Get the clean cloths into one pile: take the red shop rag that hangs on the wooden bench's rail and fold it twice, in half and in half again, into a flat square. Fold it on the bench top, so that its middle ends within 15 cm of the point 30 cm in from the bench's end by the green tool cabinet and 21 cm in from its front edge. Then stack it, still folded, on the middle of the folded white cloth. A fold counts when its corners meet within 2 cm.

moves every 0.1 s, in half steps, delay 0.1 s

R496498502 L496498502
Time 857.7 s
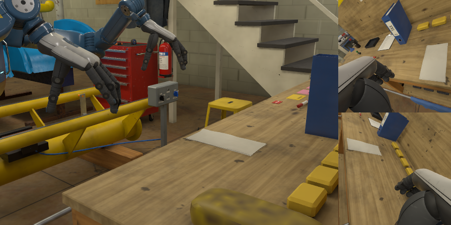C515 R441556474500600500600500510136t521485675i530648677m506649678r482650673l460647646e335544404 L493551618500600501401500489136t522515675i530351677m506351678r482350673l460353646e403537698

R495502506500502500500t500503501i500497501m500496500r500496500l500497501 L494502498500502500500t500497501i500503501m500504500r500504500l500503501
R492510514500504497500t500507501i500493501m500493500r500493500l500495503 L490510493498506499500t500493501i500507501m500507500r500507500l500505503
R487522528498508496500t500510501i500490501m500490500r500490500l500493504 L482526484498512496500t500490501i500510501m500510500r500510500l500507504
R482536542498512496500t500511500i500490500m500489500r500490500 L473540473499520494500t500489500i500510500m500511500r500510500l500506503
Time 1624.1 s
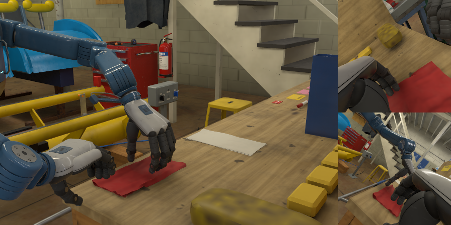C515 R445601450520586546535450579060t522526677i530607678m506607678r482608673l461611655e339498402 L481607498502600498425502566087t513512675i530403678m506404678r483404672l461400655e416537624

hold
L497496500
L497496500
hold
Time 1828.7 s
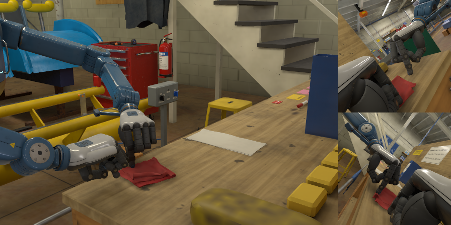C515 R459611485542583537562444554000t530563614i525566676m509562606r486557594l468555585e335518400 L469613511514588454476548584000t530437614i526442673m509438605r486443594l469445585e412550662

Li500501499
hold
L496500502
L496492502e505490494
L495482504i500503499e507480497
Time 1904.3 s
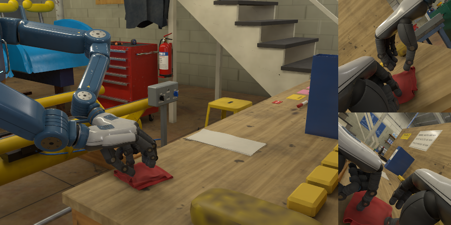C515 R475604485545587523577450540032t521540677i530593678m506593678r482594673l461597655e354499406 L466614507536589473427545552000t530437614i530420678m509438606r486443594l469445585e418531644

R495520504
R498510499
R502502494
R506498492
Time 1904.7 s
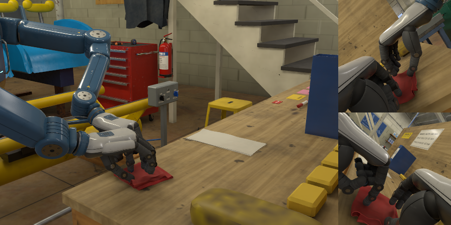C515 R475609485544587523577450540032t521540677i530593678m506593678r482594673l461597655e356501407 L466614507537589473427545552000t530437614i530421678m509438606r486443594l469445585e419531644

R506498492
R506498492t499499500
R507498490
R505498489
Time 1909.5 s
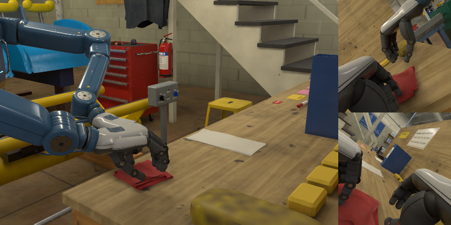C515 R483602475544587523577450540033t521539676i530593678m506593678r482594673l461597655e350506404 L466614507537589473427545552000t530437614i530421678m509438606r486443594l469445585e418531644

R496498546e551458522
R496500546e556462525
R496502544e551468525
R495510534e540486519
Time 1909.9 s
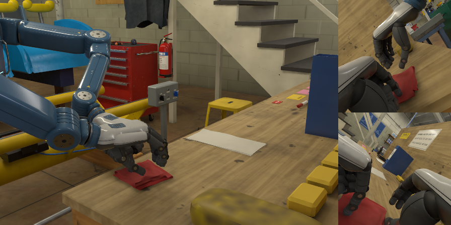C515 R483602484545587523577450540033t521539676i530593678m506593678r482594673l461597655e360497408 L466614507536589473427545552000t530437614i530421678m509438606r486443594l469445585e419531644

R495516524e536498516
R497518515
R495520511
R495516506
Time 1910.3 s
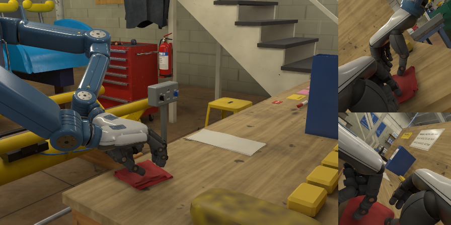C515 R482605489544587523577450540033t521539676i530593678m506594678r482594673l461597655e367495412 L466614507536589473427545552000t530437614i530421678m509438606r486443594l469445585e418531644

R500508500
R505502496
R506500492
R504498491
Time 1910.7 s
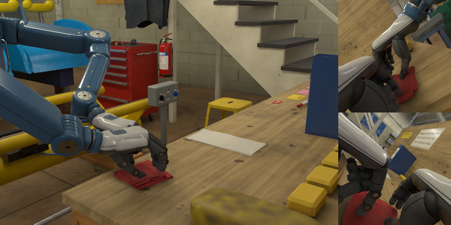C515 R483608489544587523577450540033t521539676i530593678m506593678r482594673l461597655e368496412 L466614507537589473427545552000t530437614i530421678m509438606r486443594l469445585e418531644

R505498489
R507496490
R506498492
R506498492
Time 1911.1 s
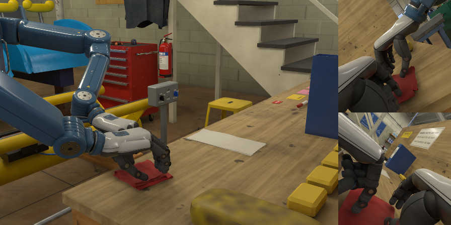C515 R485609487544587523577450540032t521540676i530593678m506593678r482594673l461597655e367498412 L466614507537589473427545552000t530437614i530421678m509438606r486443594l469445585e418531644

R507498490
R507498490
R504500491
R504500491
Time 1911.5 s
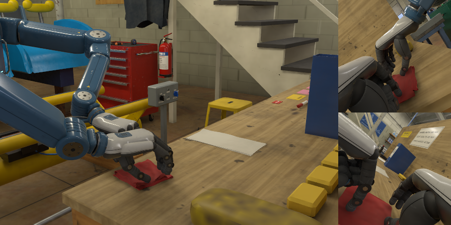C515 R486609485544587523577450540032t522540676i530593678m506593678r482594673l461597655e367499411 L466614507537589473427545552000t530437614i530421678m509438606r486443594l469445585e418531644

R507500490
R507498490t497498501
R505500494
Rt496497501
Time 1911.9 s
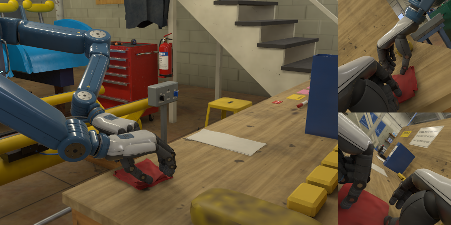C515 R488609482544587523577450540031t523541676i530593678m506593678r482594673l461597655e366501411 L466614507537589473427545552000t530437614i530421678m509438606r486443594l469445585e418531644

hold
Rt495496501
hold
R499498502t495495500
R500492500t494495500 L498502503
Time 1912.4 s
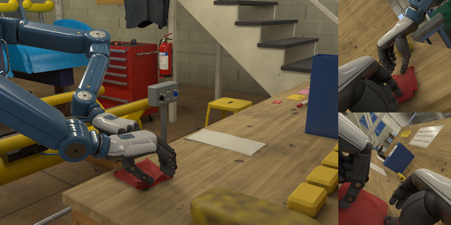C515 R488609482544587523577450540030t523542677i530593678m506593678r482594673l461597655e366501411 L466614507537589473427545552000t530437614i530420678m509438606r486443594l469445585e418531644

R500484500 L498498503
R500472500 L498492503
R497464500t502501500 L498486503
R488468503500498500500t503502500e488492496 L497484508
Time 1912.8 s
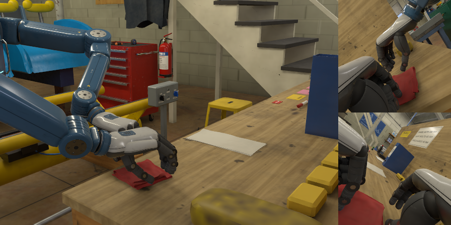C515 R489605481544587523577450540035t518537677i530593678m506594678r482594673l461597655e365500410 L466613507536590474427545552000t530437614i530425677m509438606r486443594l469445585e419531644

R475476507499496502500t503503500e483496493 L496484509e503486502
R463484508498496503500t502502500 L495486511
R453490508498494503500 L493486513
R449494510498492503500 L492488514
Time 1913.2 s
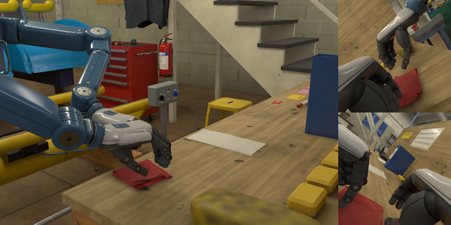C515 R483602482542588523577452542032t521540677i530593678m506594678r482594673l461597655e359499408 L465610509536589474427545552000t530437614i530426677m509438606r486443594l469445585e419528646

R447494511498492503500 L493488513
R447492511498494503500 L492488514
R447492511498494506500 L494488515
R455492512499494504500 L495490514
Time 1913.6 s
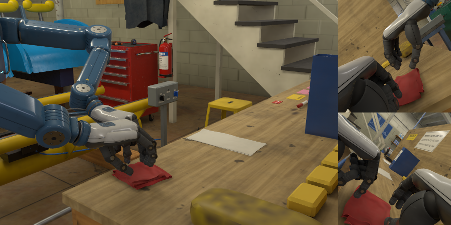C515 R473601483540589524575454547032t521540677i530593678m506594678r482594673l461597655e349502404 L464608512536589474427545552000t530437614i530426677m509438606r486443594l469445585e419527649

R466494510498494503500 L495492511
R478494506
hold
hold
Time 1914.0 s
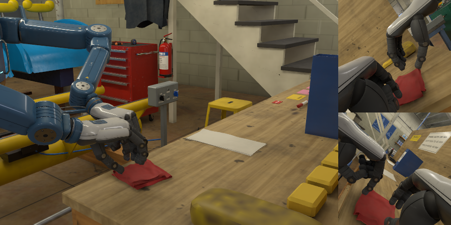C515 R467601484538590524575456549032t521540677i530593678m506594678r482594673l461597655e344502403 L463607513536589474427545552000t530437614i530426677m509438606r486443594l469445585e419526651

R494498501
Rt500499500i500502500m500501500r500502500l500501500 L498496503
R496494502t500497500i500503500m500503500r500503500l500503500 L496490512500504500500e501488506
R498492503 L497482525500506500500e500478520
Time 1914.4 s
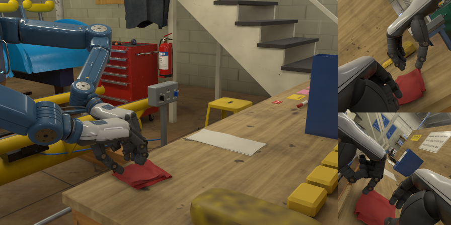C515 R467601484537590524575456549033t521539677i530594678m506594678r482595673l461597655e344502403 L463607514536590474427545552000t530437614i530426677m509438606r486443594l469445585e419526651

R501490506 L500472542500512500500e498468543
R506488509 L496464556500516503500e495460565
R509492514496500502500 L500460572500520503500e490452579
R513492519490500503500 L502464576500522503500e485454583
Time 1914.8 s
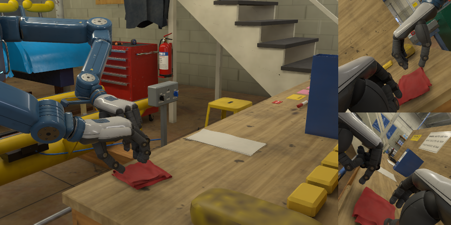C515 R469600485537590524575456550038t521537677i530596678m506596678r482597673l461599655e346501403 L463601523533590471432544559000t530437614i530426677m509438606r486443594l469445585e418519661

R516496526486500505500e586416545 L505474575500520503500e484460577
R518498530484500506500 L504484570500518503500e482470566
R521500530483500507500e597416567 L505488568500518503500e480472562
R522498531481498506500 L507486572500518500500e477470562
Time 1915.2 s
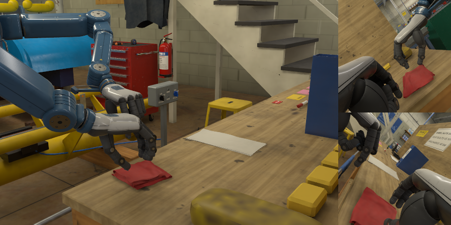C515 R473600490533593515576464554038t521537677i530596678m506596678r482597673l461599655e362482413 L463596538528590467441543569000t530437614i530426677m509438606r486443594l469445585e414511679

R521502532478498506500e597424592 L507490576502520501500
R525498538476500505500e599424606 L509486580500522503500
R526502539475500507500e596430616 L510488586500520503500
R528500537475500507500e590438621 L514488587500516503500
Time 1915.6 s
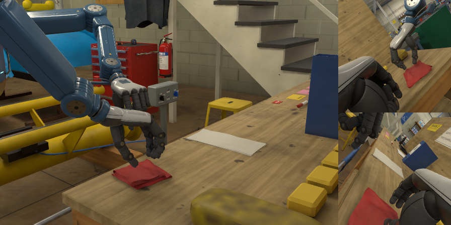C515 R479601497528596500578477559038t521537677i530596678m506596678r482597673l461599655e381465432 L465594554523590464452543577000t530437614i530426677m509438606r486443594l469445585e408504693

R525500533477500508500e578448620 L515490582500512503500
R519500526480500508500e561464600 L514492567500508503500
R514500518482500504500e541482569 L510496554
R512498514483498503500e528500537 L512494545
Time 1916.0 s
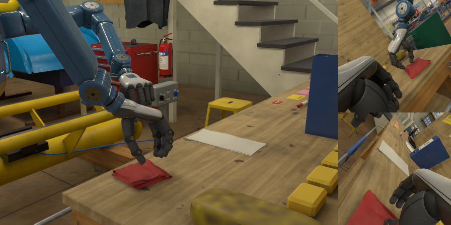C515 R484602503522596485579491561038t521537677i530596678m506596678r482597673l461599655e396454455 L468593570519591462458542580000t530437614i530426677m509438606r486443594l469445585e401500704

R511500515485498504500e522512518 L512494545
R513502517485500504500e522520511 L512496548
R513504517486500505500e521524505 L512498548
R509502514490498503500e518522506 L507498535
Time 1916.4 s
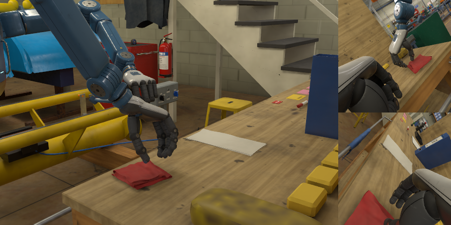C515 R487603505519595474579501562038t521537677i530596678m506596678r482597673l461599655e400454460 L470592581519591463458542581000t530437614i530426677m509438606r486443594l469445585e397498710

R503502510494498501500e515518503 L503496520
Re510514503
L499498502
hold
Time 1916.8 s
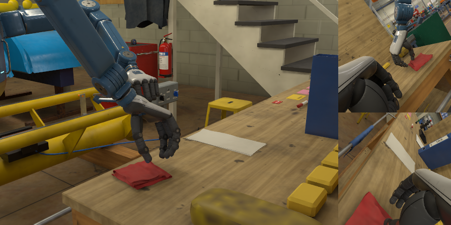C515 R488604507518594471578504562038t521537677i530596678m506596678r482597673l461599655e402456461 L471592584519591463458542581000t530437614i530426677m509438606r486443594l469445585e395498712

hold
R499498502
hold
R500498500
hold
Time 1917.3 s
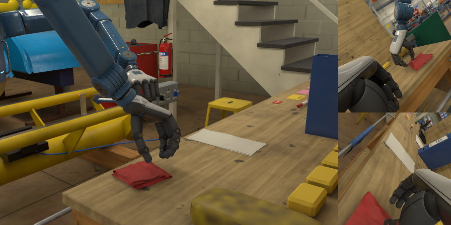C515 R488604506519594471578504562038t521537677i530596678m506596678r482597673l461599655e402457460 L472592584519591463458542581000t530437614i530426677m509438606r486443594l469445585e395498712

R498500499
hold
hold
R497494500
R494486498e502498504
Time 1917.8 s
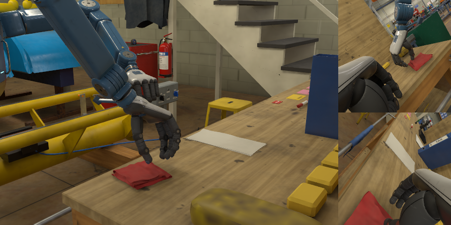C515 R488604506519594471578504562038t521537677i530596678m506596678r482597673l461599655e402457460 L471592584519591463458541581000t530437614i530426677m509438606r486443594l469445585e395498712

R492476494e492492497
R487460488e477486484
R481448482503500500500e463484469
R477446471510500497500e445496436
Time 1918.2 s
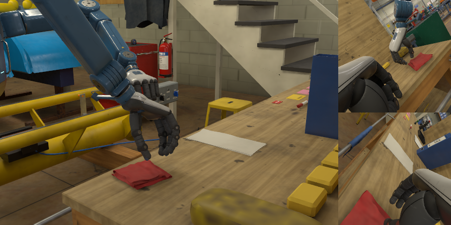C515 R487600504519594471578504562038t521537677i530596678m506596678r482597673l461599655e398455457 L472592584519591463458542581000t530437614i530426677m509438606r486443594l469445585e395498712

R469454461515500496500e433516415 L497496500
R463468452522502494500e422534402
R461480445529502491500e415548399
R460486442530502489500e408560399
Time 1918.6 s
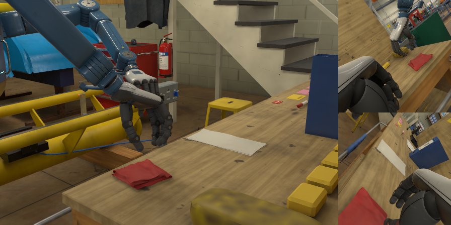C515 R481590497522596481578494562038t521537677i530596678m506597678r482597673l461599655e381457437 L471592584519591463458542581000t530437614i530426677m509438606r486443594l469445585e395498712

R459486444529502491500e403568408
R460488449527502493500e407570423
R464490454526500494500
R469490458522500494500
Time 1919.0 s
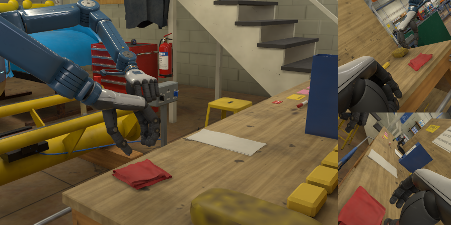C515 R474587485530595503578474558038t521537677i530596678m506596678r482597673l461599655e358472415 L471592584519591463458542581000t530437614i530426677m509438606r486443594l469445585e395498712

R475492467518502496500
R478494472514502498500
R480494473514500498500
R480494476512500497500
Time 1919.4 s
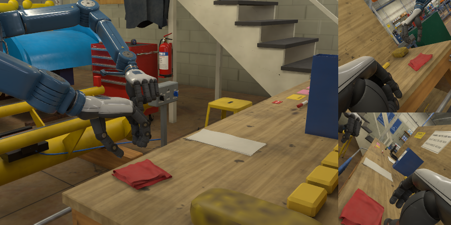C515 R468586478534593517576463553038t521537677i530596678m506596678r482597673l461599655e342486405 L471592584519591463458542581000t530437614i530426677m509438606r486443594l469445585e395498712

R484494481508500499500
R488496489504500501500
L498498503
R494498501
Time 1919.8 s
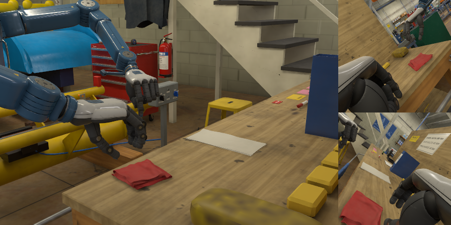C515 R466585475535590524575457550038t521537677i530596678m506596678r482597673l461599655e335491402 L471592584519591463458542581000t530437614i530426677m509438606r486443594l469445585e395498712

hold
hold
hold
R494496501
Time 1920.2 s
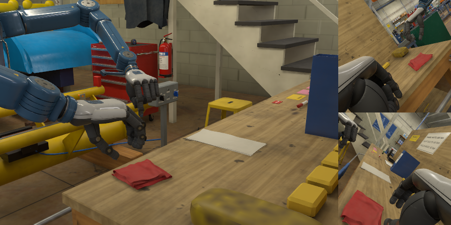C515 R466585475535591523576458550038t521537677i530596678m506596678r482597673l461599655e335491403 L471592584519591463458542581000t530437614i530426677m509438606r486443594l469445585e395498712

R493494500
hold
hold
hold
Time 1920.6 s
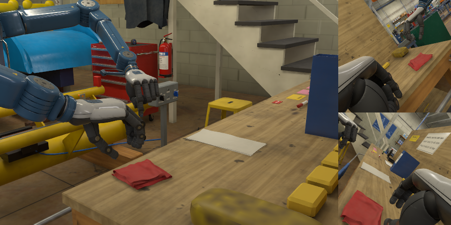C515 R466585475535591523576458550038t521537677i530596678m506596678r482597673l461599655e335490403 L471592584519591463458541581000t530437614i530426677m509438606r486443594l469445585e395498712

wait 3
R498496499500502497500
R501496496500504497500
R502496494500504497500
R505496494500504497500
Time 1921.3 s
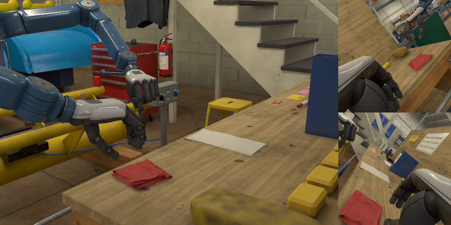C515 R466585474536590523576457549038t521537677i530596678m506596678r482597673l461599655e334492402 L471592584519591463458541581000t530437614i530426677m509438606r486443594l469445585e395498712

R506496492498506496500
R508496489498508496500
R510496490498508496500
R511498488498508496500
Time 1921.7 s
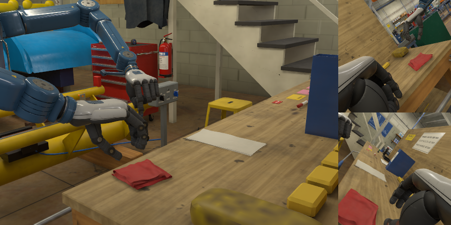C515 R469585472539590520577456546038t521537677i530596678m506596678r482597673l461599655e333495401 L471592584519591463458541581000t530437614i530426677m509438606r486443594l469445585e395498712

R511498488499508494500
R511498488499508494500
R513498489498510496500e501536496
R513500489497510498500e501538496
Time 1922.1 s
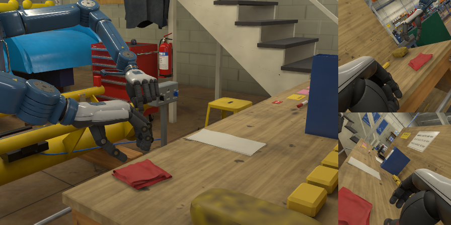C515 R473585469543588517578454542038t521537677i530596678m506596678r482597673l461599655e333500401 L471592584519591463458541581000t530437614i530426677m509438606r486443594l469445585e395498712

R514504491495510496500
R515504493495510496500
R514504498497510498500
R514506501496508499500
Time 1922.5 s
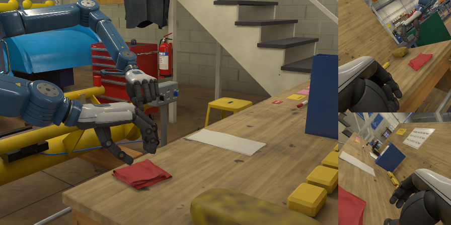C515 R477586466546588512580453537038t521537677i530596678m506596678r482597673l461599655e333507400 L471592584519591463458541581000t530437614i530426677m509438606r486443594l469445585e395498712

R513508502496508499500
R515508506494508501500
R515506511494508501500e519558504
R514508515495506504500e524550505
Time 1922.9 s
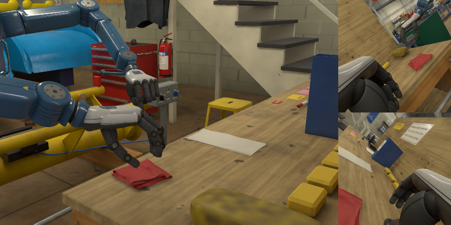C515 R481588466546589506583455533038t521537677i530596678m506596678r482597673l461599655e335515400 L471592584519591463458541581000t530437614i530426677m509438606r486443594l469445585e395498712

R515506521495504504500e531544508
R517508527493504507500e537548510
R521506532491502506500e547546514
R517506534491500509500
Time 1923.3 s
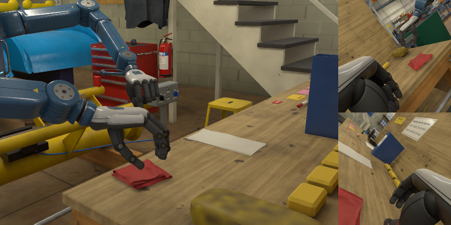C515 R485591468543590501586459531038t521537677i530596678m506597678r482597673l461599655e340523401 L471592584519591463458541581000t530437614i530426677m509438606r486443594l469445585e395498712

R513506534491500509500
R509504536491498509500
R509500539490496507500e547524517
R510498541490494507500e549518518
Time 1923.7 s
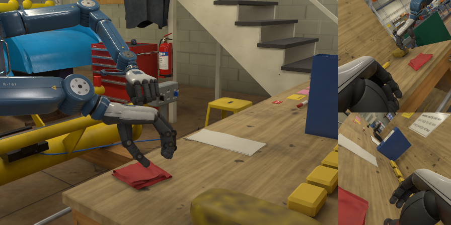C515 R488593476537593496588467534038t521537677i530596678m506597678r482597673l461599655e348531405 L471592584519591463458541581000t530437614i530426677m509438606r486443594l469445585e395498712

R507494545490494507500e548522519
R503496544490492510500e549516521
R503492544489492509500e549512521
R502488541489492509500e549508521
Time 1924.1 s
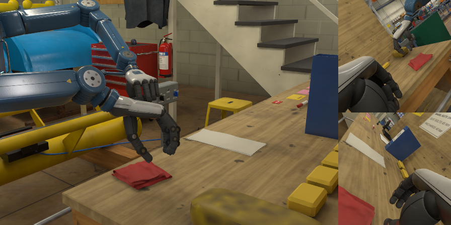C515 R489593484530595490588476540038t521537677i530596678m506597678r482597673l461599655e358534408 L471592584519591463458541581000t530437614i530426677m509438606r486443594l469445585e395498712

R500490542489490509500e546508521
R500488542490490507500e547508524
R496486539490490507500e544502522
R496486536490490507500e542498520
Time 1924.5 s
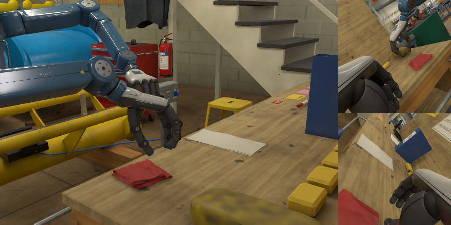C515 R490592493525595484587485548038t521537677i530596678m506597678r482597673l461599655e367535412 L471592584519591463458541581000t530437614i530426677m509438606r486443594l469445585e395497712

R495484534490490507500e542498523
R495484531490490507500e538496520
R496484526491490506500e534492517
R495486524491492506500
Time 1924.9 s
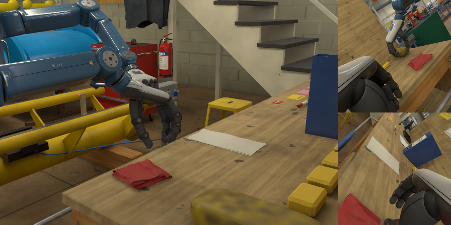C515 R489589500521595478583494555038t521537677i530596678m506597678r482597673l461599655e374533416 L471592584519591463458541581000t530437614i530426677m509438606r486443594l469445585e395497712

R495486521492494504500
R495488521495494504500
R496490516495494504500e522494514
R496490512495494504500e521492512
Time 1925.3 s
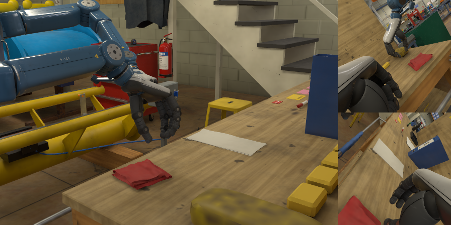C515 R488587504519594474580500560038t521537677i530596678m506597678r482597673l461599655e379532419 L471592584519591463458541581000t530437614i530426677m509438606r486443594l469445585e395497712

R495490511496496502500e516494509
R496494509
hold
R498496503499500502500
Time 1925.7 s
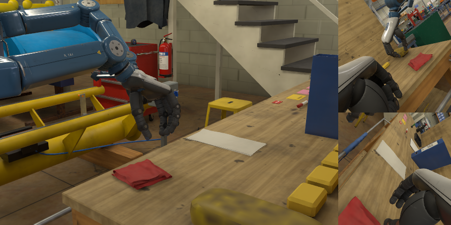C515 R488586506519594471578503562038t521537677i530596678m506597678r482597673l461599655e381530420 L471592584519591463458541581000t530437614i530426677m509438606r486443594l469445585e395498712

hold
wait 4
R499498502
hold
R499498502
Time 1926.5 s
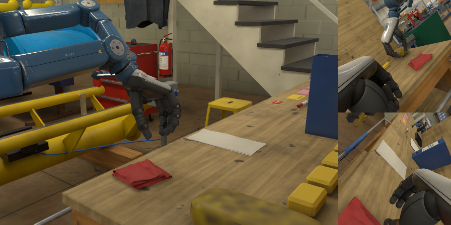C515 R488586506518594471578504562038t521537677i530596678m506597678r482597673l461599655e382530421 L471592584519591463458541581000t530437614i530426677m509438606r486443594l469445585e395497712

hold
hold
R497510500
R496524499
R494546498
